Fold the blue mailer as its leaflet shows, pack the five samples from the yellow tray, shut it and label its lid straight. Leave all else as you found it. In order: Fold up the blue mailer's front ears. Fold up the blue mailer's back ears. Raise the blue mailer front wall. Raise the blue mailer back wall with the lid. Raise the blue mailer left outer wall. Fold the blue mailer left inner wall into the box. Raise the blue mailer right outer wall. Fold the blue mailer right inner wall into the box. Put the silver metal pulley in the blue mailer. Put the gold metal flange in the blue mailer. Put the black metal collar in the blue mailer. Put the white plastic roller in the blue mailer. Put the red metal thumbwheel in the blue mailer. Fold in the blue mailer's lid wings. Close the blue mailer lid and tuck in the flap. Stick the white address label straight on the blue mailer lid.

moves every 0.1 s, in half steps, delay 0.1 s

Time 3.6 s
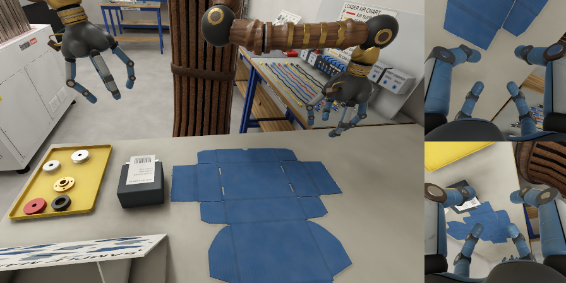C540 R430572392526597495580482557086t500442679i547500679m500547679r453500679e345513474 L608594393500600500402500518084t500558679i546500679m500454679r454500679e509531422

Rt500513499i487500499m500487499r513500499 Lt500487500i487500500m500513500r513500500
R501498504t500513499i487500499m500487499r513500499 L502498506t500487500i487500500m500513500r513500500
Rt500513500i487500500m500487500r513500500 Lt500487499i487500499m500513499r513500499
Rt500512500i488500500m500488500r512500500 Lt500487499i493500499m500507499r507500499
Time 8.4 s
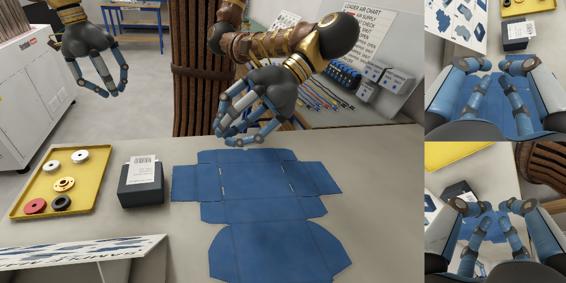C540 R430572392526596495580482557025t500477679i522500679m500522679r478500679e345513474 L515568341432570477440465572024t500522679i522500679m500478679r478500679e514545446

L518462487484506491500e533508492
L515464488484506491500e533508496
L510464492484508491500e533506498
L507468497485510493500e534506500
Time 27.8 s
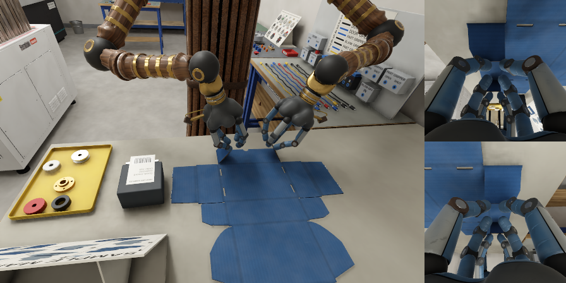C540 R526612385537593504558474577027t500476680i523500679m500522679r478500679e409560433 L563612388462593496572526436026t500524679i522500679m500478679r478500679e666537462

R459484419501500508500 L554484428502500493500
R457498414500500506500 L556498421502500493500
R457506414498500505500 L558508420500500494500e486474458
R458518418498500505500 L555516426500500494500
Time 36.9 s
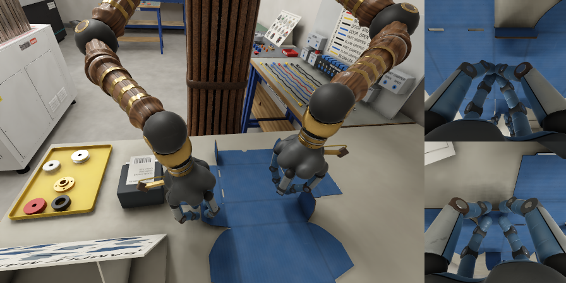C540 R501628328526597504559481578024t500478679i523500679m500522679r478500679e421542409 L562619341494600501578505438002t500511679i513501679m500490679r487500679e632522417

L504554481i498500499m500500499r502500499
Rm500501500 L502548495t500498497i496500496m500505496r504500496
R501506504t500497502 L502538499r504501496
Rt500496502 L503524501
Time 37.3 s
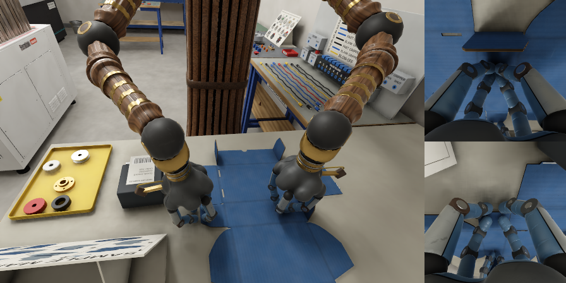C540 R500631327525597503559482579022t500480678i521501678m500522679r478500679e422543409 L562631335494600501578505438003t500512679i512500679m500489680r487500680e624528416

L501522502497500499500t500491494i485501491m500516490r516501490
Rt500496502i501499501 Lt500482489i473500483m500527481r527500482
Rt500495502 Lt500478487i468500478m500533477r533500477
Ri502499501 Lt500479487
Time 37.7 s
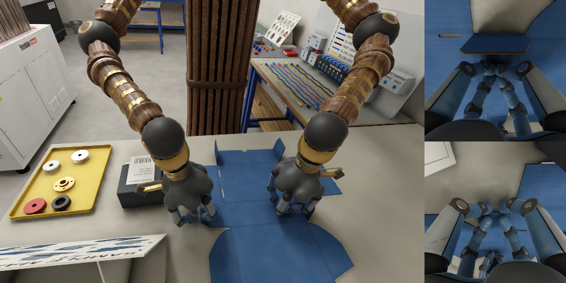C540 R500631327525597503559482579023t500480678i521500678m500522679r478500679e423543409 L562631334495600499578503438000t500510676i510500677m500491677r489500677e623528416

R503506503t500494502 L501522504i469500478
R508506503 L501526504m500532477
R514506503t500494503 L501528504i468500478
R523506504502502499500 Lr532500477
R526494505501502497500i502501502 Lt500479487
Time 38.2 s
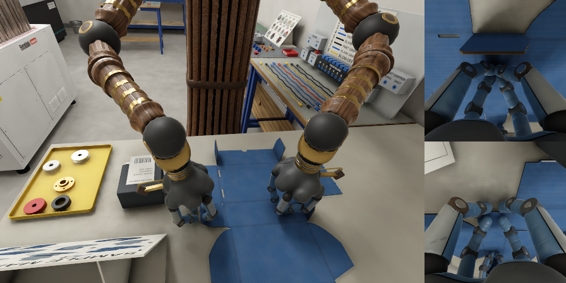C540 R501631328525597503559482579025t500478678i522499678m500522679r478500679e423543408 L562631334495600499579503438000t500509677i510500677m500492677r490500678e623528416

R521472505500500496500 Lm500532477
R520454503502500493500i500502500
R527446505501500491500i498503499e495486491
R541450506501500491500t500501500e502484489
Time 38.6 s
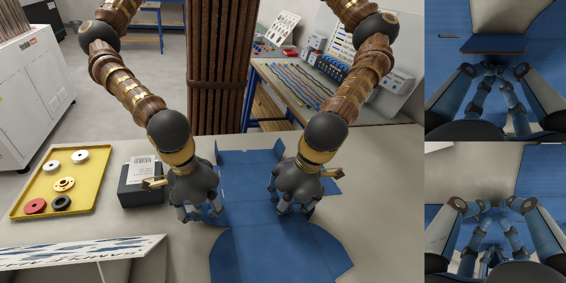C540 R505625328527596503560481578029t500474681i525498681m500523679r478500679e423543408 L562631334495600499579503438000t500508677i510500677m500491678r490500678e623528416

R556456507503498490500t500502499i497504499
R569468508503498490500t500503499i497504499
R578486509502500489500t500502499i497504499
R578506509502500489500t500502499i498503499
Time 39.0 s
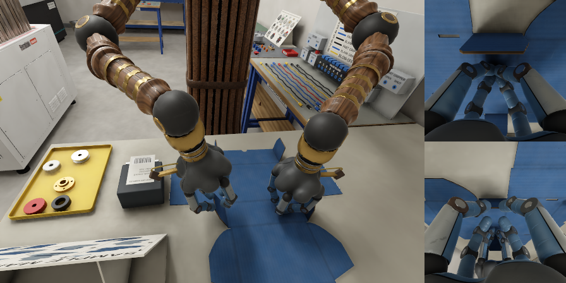C540 R514615329533594504558477578027t500476680i522500679m500523679r478500679e424540406 L562631334496600499579503438000t500508677i510500677m500491678r490500678e623528416

R572516509500500489500
R563530508500500489500i499501499e537516497 L501530504m500533476
R549544505500500489500 Le489508498
R536550504499500492500i500499500
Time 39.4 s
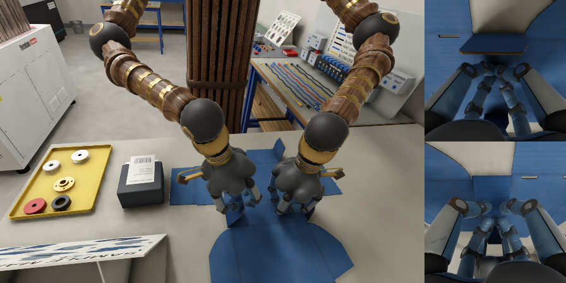C540 R530619331540591505556471578026t500477679i521502678m500523679r478500679e433543405 L562631334495600499579503438000t500508677i510500677m500491678r490500678e623528416

R523544504500500494500
R513528501i501498501
R504512500499502498500
hold
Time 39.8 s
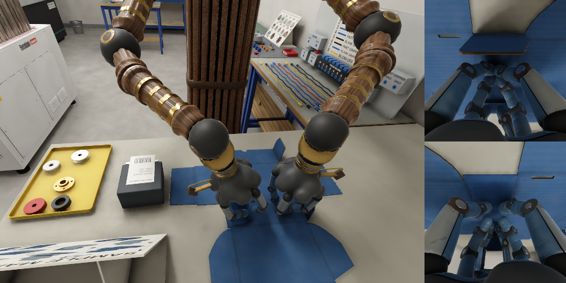C540 R536627332544589506554468578024t500479678i521501678m500523679r478500679e438547406 L562631334495600499579503438000t500508677i510500677m500491678r490500678e623527415

hold
R499490503501500502500t500498501i501499500 L501526504t500482488i471500480m500529479r529500480
R493472505500500504500 L501524504t500493494i485500490m500515489r516500489
R488446507498500507500 L501518504t500505500i501500499m500498499r499500499
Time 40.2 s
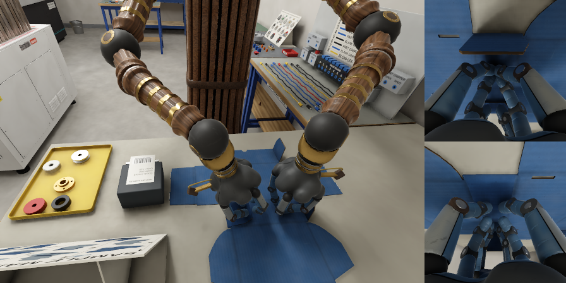C540 R536626332544590505555469577025t500478679i522500679m500523679r478500679e436547406 L562631334495600499579504438000t500508677i510500678m500491678r490500678e623527415

R483428511500500511500t500499501 L500510504t500509502i507500502m500491501r493500501
R488434519499500513500e481464479 L500502504t500508502i507500502
R499452530500500517500t500501500 L502488510t500501502i501500502m500501501r501500501
R510478543499498520500 L509458531t500498502i498500502m500503501
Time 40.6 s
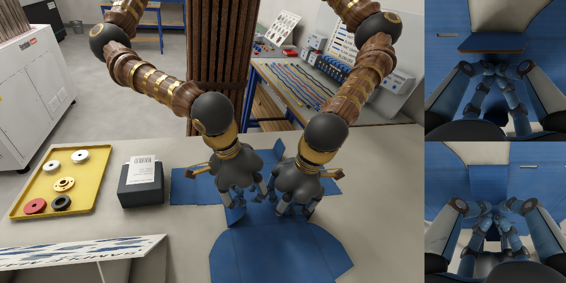C540 R533614334538593503558474577026t500477679i522500679m500523679r478500679e431542405 L562631334495600499578503438009t500513677i513500677m500485678r485500678e624527415

R522500552500498522500 L514430553499500503500
R527518554500500522500 L515424569t500495500i494500500m500505500r505500500e570470527
R525528548498500522500 L518432576t500494500i493500499m500506500r505500500
R523536543499498520500 L520448587503502501500t500494499m500507499r506500499
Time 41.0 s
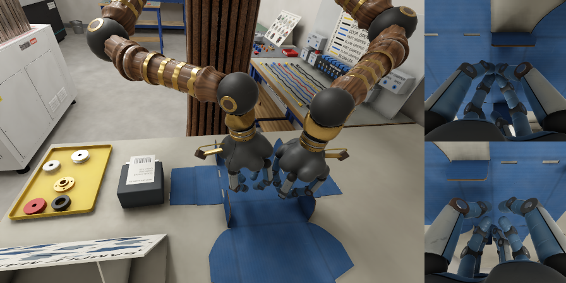C540 R536614344523597502561484578025t500478679i522500679m500523679r478500679e434539402 L564619343494600498579503438005t500512680i513500680m500487680r487500679e637523420

R520542537498498518500 L522462598t500494496i490500495m500509495r509500495
R522546535497500516500 L523470605t500484490i476500485m500523485r523500486e561496549
R518546532499500513500 L521472607t500489494i483500491m500516491r516500492e557492549
R510546520499500509500 L518480609504500499500t500494497i491500495m500508496r508500496e549494545
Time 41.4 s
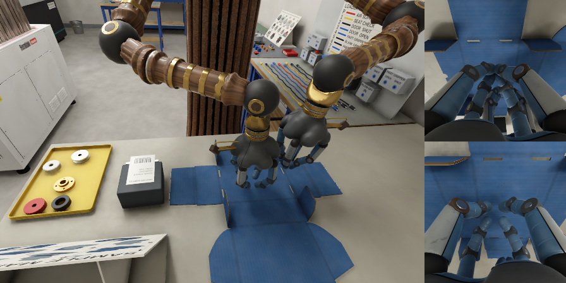C540 R540623352509600501562493578025t500478679i522500679m500523679r478500679e442541401 L569609363493600498578504438001t500510680i511500681m500489680r489500680e652520431

R502544510 L513488608e540500543
R500538504 L506498607505500496500i491500496r507500496e531504537
R499528503 L501504604504500494500t500494497
R500528504t500498501 L497512599503500492500m500508496
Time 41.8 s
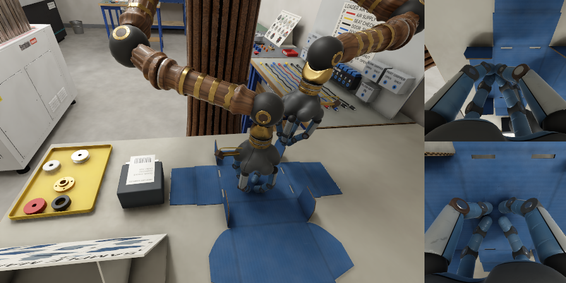C540 R542631354505600500562497578023t500480678i522500678m500523679r478500679e446543402 L572606386495600498578503438002t500510680i511500681m500489681r489500680e663519442

Rt500497501m500499500 L498516591503500492500i491499495
Rt500497502 L500512566t500495497i492499495
Rt500497502i501500502 L498506541503500497500
Rt500496502r500501500 L499502520m499508495
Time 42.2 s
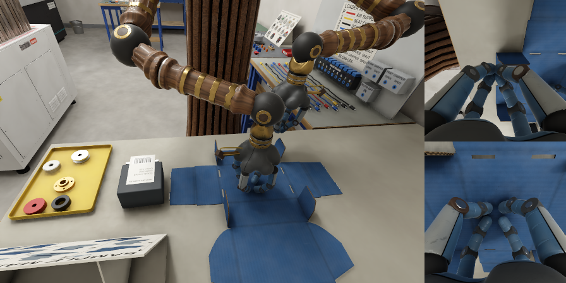C540 R542631354504600500562497578023t500479678i522500678m500522679r478499679e447543401 L572609406499600499578500438002t500510680i511499681m500489681r488500680e666522448

Lt500495497r507501496
Rt500496503
Rt500496503i501500503 Li492500496m499507496
Rt500495503 L499502498
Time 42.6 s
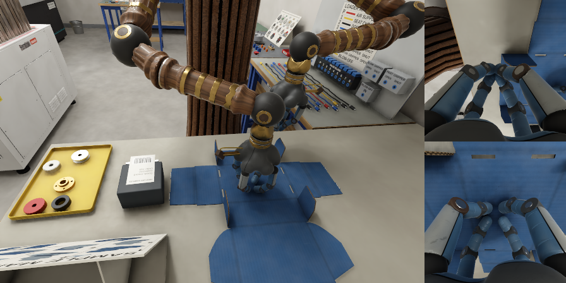C540 R542631354504600500562497578023t500479678i522500678m500522679r478500679e448543401 L572609408500600500578500438002t500510680i511499681m499489680r488500680e666522448

L500510500
Rt500494503 L500520500i493500496
Ri502500503 L499536498r506500496
Rt500494503m501500500 L499546496t500496497i493499496
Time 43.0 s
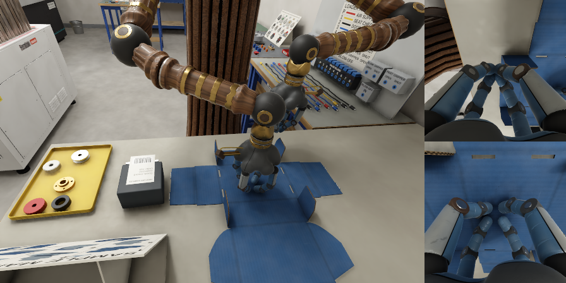C540 R542631354504600500562498578023t500479678i522500678m500522679r478500679e448543401 L572611408500600500578500438002t500511680i511499681m499489680r488500680e666523448

Rt500493504 L501536485m500507496
L503516473
Ri503500503 L502492467m500506496
Rt500492504 L503476463
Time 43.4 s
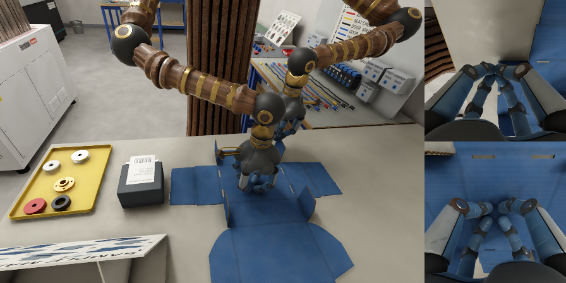C540 R542631354503600500562498578023t500479678i521500679m501522679r478500679e448543401 L572619405500600500578500438002t500511679i511499680m499489680r488500679e664526448

Rm499500500 L504470454503500501500t500489493i481500488m499519488r517500490
L504472447506498500500t500480488i469501479m500531479r528501481
Rt500492504i504500503 L506478442511500500500t500477485i464501473m500536474r534501475
Rt500491504 L507484440513500501500t500478486m500536474
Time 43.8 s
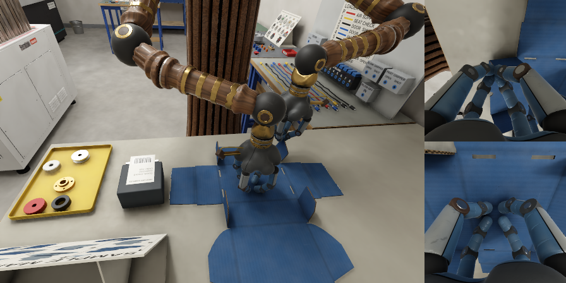C540 R542631354503600500562498578023t500479679i521500679m500522679r478500679e448543401 L573612395500600504579503438000t500507677i510498680m500489679r491499678e661522442

L506492438513500501500i464502473
Ri505500503 L506500436515500501500e467488459
Rt500490504 L506508438515500501500m500537474e463492458
L507514440513500501500t500479486r533501476e462500463
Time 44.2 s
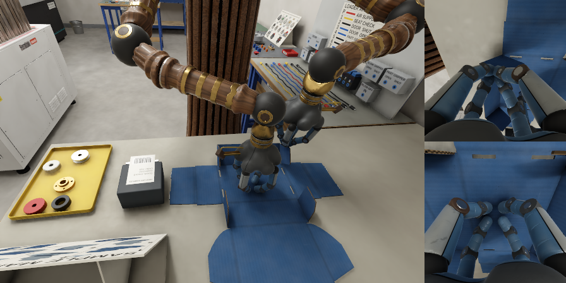C540 R542631354504600500562498578023t500479679i521500679m500522679r478500679e448543401 L575610384498599514578510439000t500506677i510498680m500489680r491499678e657520435

L505522447t500478486i463502474r534501476e465508470
Ri506500503 L505528456502500499500i463502473e471510479
Rt500490504m500501500 L501532470e475512486
Ri506500504 L502534482m500536473r534500474
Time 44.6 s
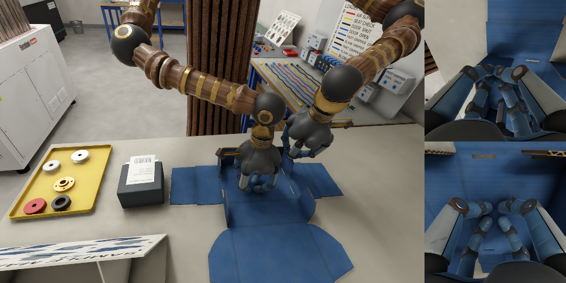C540 R542631354504600500562498578023t500479678i521500678m500522679r478500679e448543401 L576613372497598522578515440000t500506678i510498680m500490680r491500679e650520429

Rt500489505 L500526494t500477484r535500474
Ri506501504
Ri507502504 L499524498
hold
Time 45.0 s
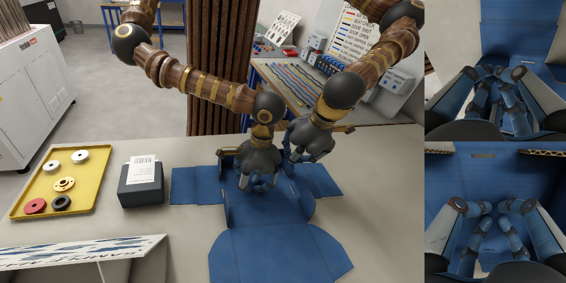C540 R542631354504600499562498579025t500478678i521499678m500522679r478500679e448543401 L577615370498598522578516440000t500506678i510497680m500490680r491500679e648521427

Rt500486505i511502504m500503500r497500500
R499522503t500485505i512502504
R499512503i513503504r497500500
R500496500t500484505i513503504
R499478498501502497500t500496503i503502503m500497500r503500500
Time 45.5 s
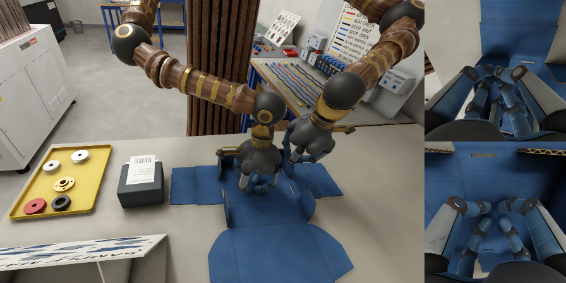C540 R542631355504600500562498579030t500476678i523499678m500525679r475500679e448543401 L577615370498597522578516440000t500506678i510497680m500489680r491499679e648521427

R499460498t500507499i493500499m500495500r505500500e489482489
R497444503t500513497i489499498
R496444517499500496500t500511498i489499498m500495500r505500500
R494448528496500495500t500508499i492499499m500495500r505500500
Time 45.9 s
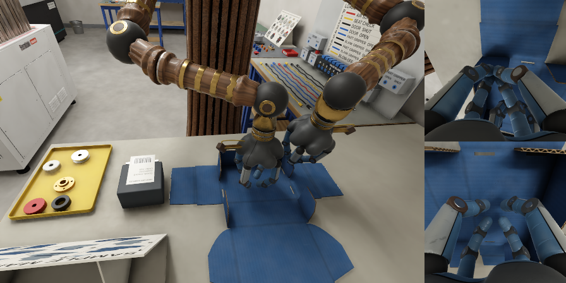C540 R542623355505600500563497578027t500475680i524501680m500522679r479500679e445540400 L577615370498597523578516440000t500506678i510497680m500489680r491499679e648521427

R490454540494500496500t500506499i493500499m500495500r505500500
R490458547492500495500t500506499i493500499m500494499r506500499
R489466551492500495500t500505500i494500500m500494500r506500500
R490474553492500495500t500505500i494500500m500495500r505500500
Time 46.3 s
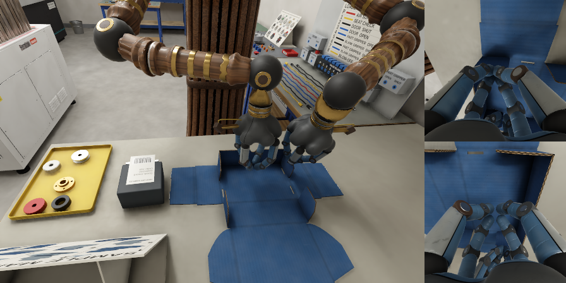C540 R540612362509599494563499578013t500484679i515500679m500516679r484500679e436540402 L577615370498597522578516440000t500506678i510497680m500489680r491499679e648521427

R493486554492500497500t500505500i494500500m500495500r505500500e471508515
R493494556493500498500t500505500i493500499m500494500r506500500e478508515
R495504553494500500500t500506499m500493499r507500499e482514515
R494512547494500500500t500503498i494500497m500495497r505500497e487516516
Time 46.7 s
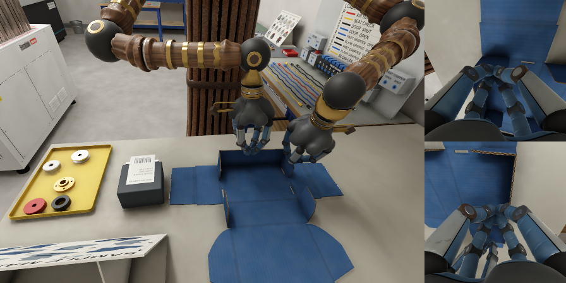C540 R539608374512598487563502578005t500488680i511500681m500513680r488500680e429542406 L577615370498597522578516440000t500506678i510497680m500489680r491499679e648520427

R496522529496500500500t500507497i490500495m500491495r509500495
R498530507m500491495 Lt500479485m500536473r534501474
R500534496t500507497 L499522498t500486490i473503481m500527481r525501482
R500532496 L499520498t500501497i492503492m500508492r506501493
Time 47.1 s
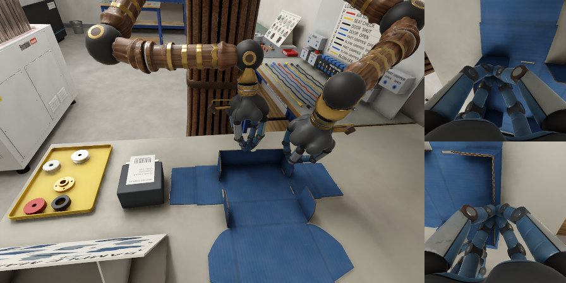C540 R538612380513598483563505577003t500489680i511500681m500512680r489500680e427546409 L577615370498597522578516440000t500506678i510497680m500489680r491499679e648521427

R499532498t500513492i479500487m500479488r518499490 L499516498t500512502i507503498m500494498r493501499
R497532499t500520487i467500480m499469479r528499482 L499510498t500512501i509503499m500493499r491500500
Rt500518489i469500482m499470481r526499484 L500502500i509503500m499493501
Ri470500483m499472482r525498485 L500490500i507502501m499494502
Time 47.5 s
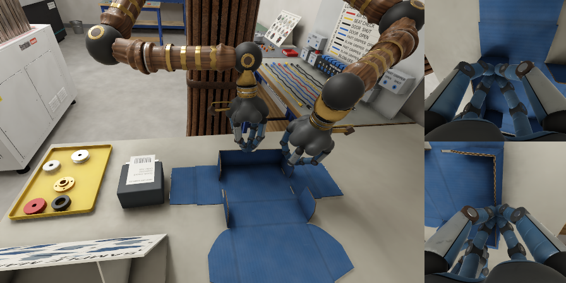C540 R538612380514598483563504577000t500492679i509500681m501512681r491502678e426546409 L576616370498598522578515440009t500515678i514499678m500486678r487500677e647521427

Ri470499481m500471481r526498484 L500466500i502501501m500498501
Rt500518488i469499479m500469479r527498482 L500450496498500501500t500497500i498500500m500503500r503500500
Rt500518488i468499478m500468478r528498481 L503458475496500500500t500496500i496499500m500505500r505500500e503472490
Rt500519487i467499477m500467477r529498480 L503476452493500498500i495499500m500506500e488478481
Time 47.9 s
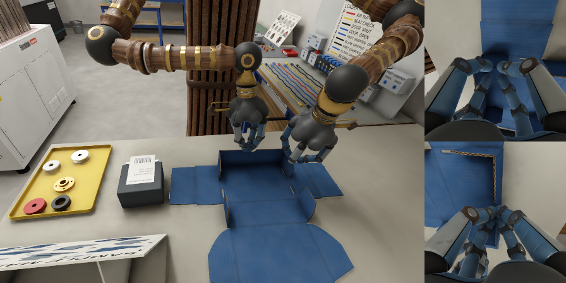C540 R538612380514598483563504577000t500492679i508501682m500512681r491502679e426546409 L577610369498598520578514439017t500518678i520501679m500482679r482500679e649518428

Rt500520486i466499476m500466476r530498479 L504492432489500500500t500496500i495500500m500506500r505500500e479488478
Rt500517488i469500479m500469479r528499482 L506502421487500499500t500496501i495500500m500506500r505500500e471492475
Rt500511493i478500487m500478486r519499489 L509506415487500499500t500496501i495500500m500506500r505500500e466494472
Rt500504497i488500494m499488493r509500496 L509506415484502497500t500495500i495500500m500507499r506500499
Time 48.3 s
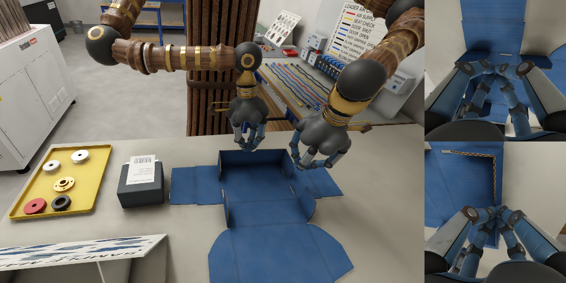C540 R538612380514598483563504577000t500492678i508501682m500512681r491502678e426546409 L578607355498599513578509439006t500513679i514500679m500488680r487500680e646515423

Rt500502498i493501496m499492495r505500498 L509506415484502497500t500493499i494500499r506500498
Rt500502498i494501495m498492495 L507506416487500499500i493500499r506500498
Ri493500496r504500499 L509506415489500500500t500494497i493500496m500509495r509500496e454496470
Rt500502498r504501499 L509504417491500499500t500493496i491500495m500510494r511500495e447494467
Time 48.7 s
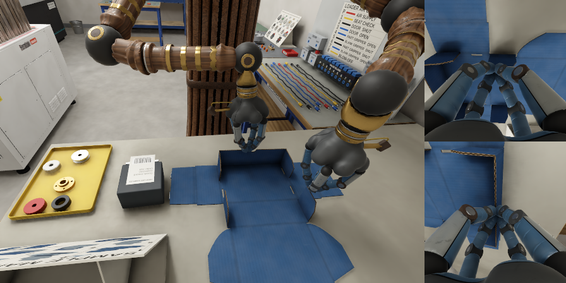C540 R538612380514598483563504577004t500490679i510502682m500514681r491502678e426546409 L580608336500600504578503438002t500510681i513500681m500489682r488500681e638514417

Rr503501499 L507502433i492500496m500510495e451494473
Rm499491495 L505502456i491500496m500510495e461500481
L502500478
L500500494m500510495
